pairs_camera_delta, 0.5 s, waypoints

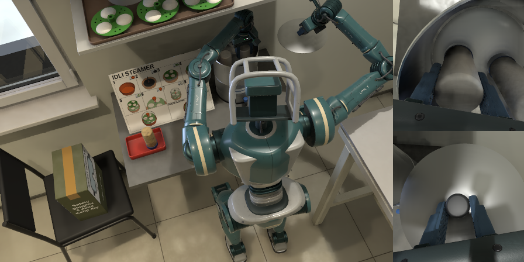R 443 -416 1567, -19 12 98, 82 -53 22, 31. L 212 -347 1688, 11 53 84, -93 35 -9, 49. Base. Camera 1491, -11 -52 -84

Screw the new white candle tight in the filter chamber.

R: position x=+0 y=+0 z=-1 rotation rx=+0.0 ry=-0.1 rz=-0.1 grip=-31 | L: position x=+0 y=+1 z=+1 rotation rx=+7.2 ry=+34.3 rz=+55.4 grip=-10 | base forward=+0 left=+0 turn_left=+0.0
